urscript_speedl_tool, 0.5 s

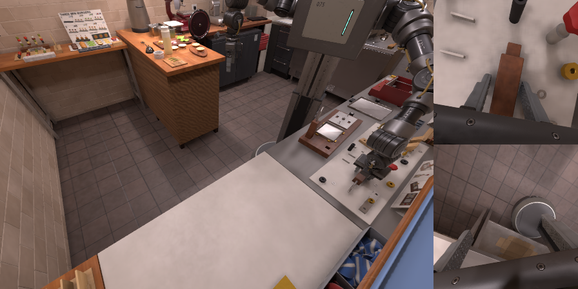R 78 394 1006, 0 100 0, 23 0 97, 110. L 690 693 499, 33 91 27, 62 1 -79, 46. Base. Camera 1580, 0 71 70, 100 0 0

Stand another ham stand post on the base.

speedl(in_tool([0.000, 0.000, 0.000, 0.00, 0.00, 0.00]), a=5) # right
rq_move(0) # right
speedl(in_tool([0.000, 0.000, 0.000, 0.00, 0.00, 0.00]), a=5) # left
rq_move(246) # left
set_base([0.000, 0.000, 0.000])
